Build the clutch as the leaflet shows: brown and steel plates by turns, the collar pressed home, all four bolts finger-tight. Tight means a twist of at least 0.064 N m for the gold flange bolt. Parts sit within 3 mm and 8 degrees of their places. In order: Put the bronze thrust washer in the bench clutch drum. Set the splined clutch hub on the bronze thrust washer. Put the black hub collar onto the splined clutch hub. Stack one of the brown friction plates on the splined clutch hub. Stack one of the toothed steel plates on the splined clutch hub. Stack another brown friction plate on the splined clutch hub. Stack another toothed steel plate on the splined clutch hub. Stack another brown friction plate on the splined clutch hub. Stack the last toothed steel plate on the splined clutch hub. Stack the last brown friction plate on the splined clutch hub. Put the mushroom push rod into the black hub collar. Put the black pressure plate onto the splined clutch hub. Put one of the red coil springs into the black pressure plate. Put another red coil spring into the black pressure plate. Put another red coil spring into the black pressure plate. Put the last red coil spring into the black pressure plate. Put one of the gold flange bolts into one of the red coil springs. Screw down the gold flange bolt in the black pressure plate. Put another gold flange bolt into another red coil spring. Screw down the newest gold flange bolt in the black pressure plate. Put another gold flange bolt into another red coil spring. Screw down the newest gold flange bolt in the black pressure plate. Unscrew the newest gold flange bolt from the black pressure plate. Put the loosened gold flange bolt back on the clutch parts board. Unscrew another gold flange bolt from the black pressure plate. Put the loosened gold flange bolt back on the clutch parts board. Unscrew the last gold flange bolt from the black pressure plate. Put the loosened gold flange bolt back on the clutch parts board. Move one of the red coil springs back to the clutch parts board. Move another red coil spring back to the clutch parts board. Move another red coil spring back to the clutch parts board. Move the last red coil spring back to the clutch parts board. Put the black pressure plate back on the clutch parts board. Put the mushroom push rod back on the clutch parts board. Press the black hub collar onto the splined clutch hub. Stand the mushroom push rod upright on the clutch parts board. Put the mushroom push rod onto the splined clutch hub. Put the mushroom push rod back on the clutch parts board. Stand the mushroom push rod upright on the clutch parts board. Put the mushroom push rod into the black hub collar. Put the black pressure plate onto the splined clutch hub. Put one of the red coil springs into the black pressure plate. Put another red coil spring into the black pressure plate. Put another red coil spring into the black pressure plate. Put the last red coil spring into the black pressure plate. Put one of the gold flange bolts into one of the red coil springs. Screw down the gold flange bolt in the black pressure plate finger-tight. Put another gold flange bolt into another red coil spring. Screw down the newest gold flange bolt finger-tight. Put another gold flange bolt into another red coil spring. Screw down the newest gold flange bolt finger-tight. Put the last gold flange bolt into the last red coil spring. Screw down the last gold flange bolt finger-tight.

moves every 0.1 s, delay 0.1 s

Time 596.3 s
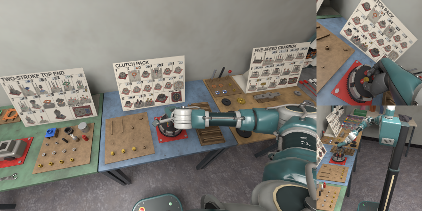C553 R517655339499600500500500600009t515530624i515564626m506544574r490540566l479539560e596586296 E489553

R499501499500554499500
R499501498500550499500e459527513
R499501497500532499500
R499500498
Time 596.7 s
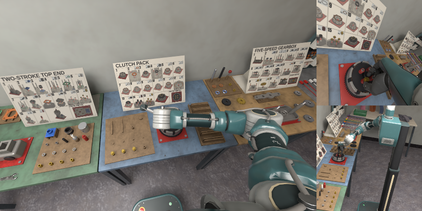C553 R517656338500600501562500579009t515530624i515564626m506544574r490540566l479539560e582596300 E489553

hold
hold
hold
hold
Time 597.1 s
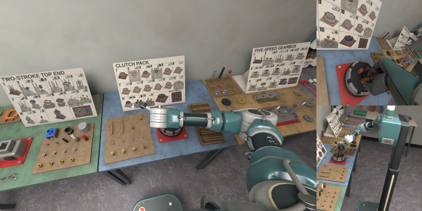C553 R517656338500600500563500578009t515530624i515564626m506544574r490540566l479539560e581597300 E489553

R499500499500499500500t500505500i501494500
R500500499500498500500
R500500499500496500500i501494500
R499499499500492500500t500504500i500499500
